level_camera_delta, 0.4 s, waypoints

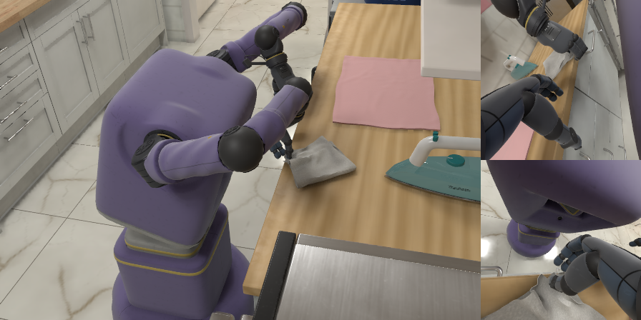R 69 820 1097, 21 94 -26, -58 34 74, 19, tips 17 23 106, 26 58 106, 7 58 106. L 86 783 1288, 9 99 6, -47 -1 88, 75, tips 17 5 106, 26 -85 107, 7 -85 107. Camera 1730, -4 61 79, 100 6 0

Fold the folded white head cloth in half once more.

R504493494530500523493t500504499i500496499m500495500 L500500500500500500501t500500500i500500501m500499500
